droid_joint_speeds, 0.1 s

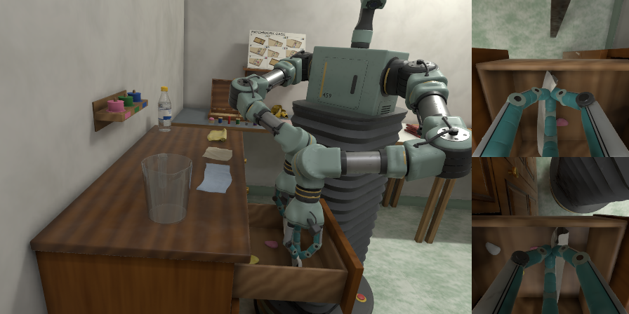R joints 77 -2 -108 87 -126 91 135, 402 69 93, -5 -8 -100, -34 94 -6, 0, tips 0 -6 148, 6 7 149, -6 3 145. L joints 67 36 -88 90 -143 96 17, 528 219 94, 7 7 -100, 98 -18 5, 0, tips 0 9 146, 6 -5 145, -6 -3 143. Torso joints 395. Base. Camera 1062 551 565, -63 -70 -35, -76 65 7

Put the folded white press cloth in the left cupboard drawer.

[0.01, -0.11, -0.28, -0.26, -0.18, 0.04, -0.05, 1.00, 0.000, 0.000, 0.000, 0.000, 0.000, 0.000, 0.000, 0.000, 0.000, -0.23, -0.14, 0.19, -0.25, -0.11, -0.49, 0.13, 1.00, 0.000, 0.000, 0.000, 0.000, 0.000, 0.000, 0.000, 0.000, 0.000, 0.000, 0.000, 0.000, 0.00]
